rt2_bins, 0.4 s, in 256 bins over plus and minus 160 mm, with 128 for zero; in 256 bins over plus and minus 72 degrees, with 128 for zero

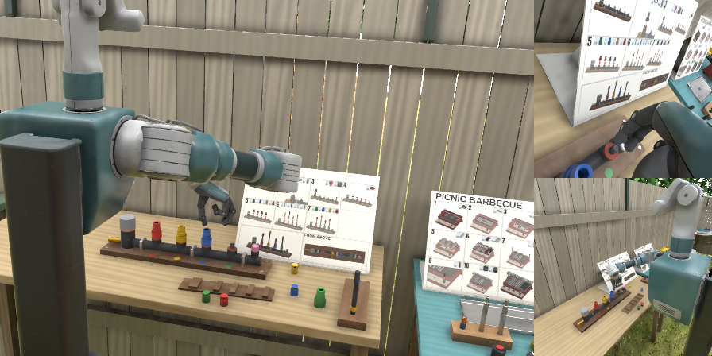R 516 -122 146, 0 0 -100, 52 -86 0, 42, tips 15 18 124, 24 75 126, 6 75 126, -10 40 66, -21 39 59. Base. Camera -869 -567 745, 93 20 -30, 22 -97 5

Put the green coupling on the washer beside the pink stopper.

0 106 71 124 128 128 149 143 128 128 128 128 128 128 128 128 128 128 128 128 128 128 128 128 128 128
